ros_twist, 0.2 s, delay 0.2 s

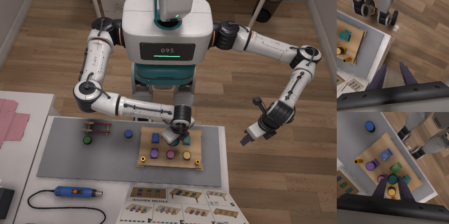R 413 40 94, 0 -1 -100, -66 75 -1, 36. L 418 350 130, 0 0 -100, -50 87 0, 49. Base. Camera 706 -35 989, -43 5 -90, 2 100 5

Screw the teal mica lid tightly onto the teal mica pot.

right_twist: {linear: {x: -0.025, y: 0.077, z: -0.026}, angular: {x: 0.00, y: 0.02, z: 0.65}}
right_gripper: {position: 0.028}
left_twist: {linear: {x: 0.000, y: 0.000, z: 0.000}, angular: {x: 0.00, y: 0.00, z: 0.00}}
left_gripper: {position: 0.049}
cmd_vel: {linear: {x: 0.000, y: 0.000}, angular: {z: 0.00}}
